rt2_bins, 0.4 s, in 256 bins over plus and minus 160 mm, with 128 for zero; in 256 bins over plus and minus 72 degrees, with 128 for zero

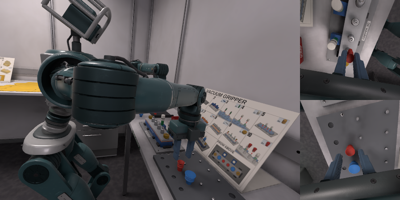R 408 -363 62, 0 0 -100, 100 3 0, 38. L 418 -44 120, -1 2 -100, -100 -1 1, 16. Base. Camera 149 -727 345, 31 92 -24, 95 -29 10

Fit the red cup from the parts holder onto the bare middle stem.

0 128 128 128 128 128 128 166 129 115 120 128 128 128 231 128 128 128
